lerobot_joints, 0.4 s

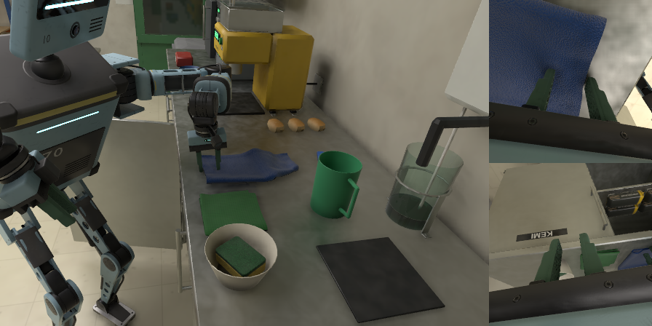R joints 129 63 -75 132 -81 78 -159, 423 -184 131, 29 37 -89, -78 62 0, 26. L joints 121 60 -86 127 -91 96 21, 425 267 18, 6 7 -100, -72 -69 -9, 43. Torso joints 366. Camera 944 -434 568, -42 74 -52, 85 53 8
{"right_j1.pos": 129.1, "right_j2.pos": 62.6, "right_j3.pos": -75.3, "right_j4.pos": 132.1, "right_j5.pos": -80.7, "right_j6.pos": 77.7, "right_j7.pos": -159.3, "right_grip.pos": 24, "left_j1.pos": 121.4, "left_j2.pos": 59.6, "left_j3.pos": -86.1, "left_j4.pos": 126.7, "left_j5.pos": -91.3, "left_j6.pos": 95.8, "left_j7.pos": 20.9, "left_grip.pos": 39, "t1.pos": 365.8}

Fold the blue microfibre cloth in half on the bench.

{"right_j1.pos": 129.0, "right_j2.pos": 62.5, "right_j3.pos": -75.3, "right_j4.pos": 132.1, "right_j5.pos": -80.7, "right_j6.pos": 77.7, "right_j7.pos": -159.3, "right_grip.pos": 24, "left_j1.pos": 120.9, "left_j2.pos": 59.6, "left_j3.pos": -86.4, "left_j4.pos": 126.7, "left_j5.pos": -91.9, "left_j6.pos": 95.4, "left_j7.pos": 20.8, "left_grip.pos": 30, "t1.pos": 365.7}
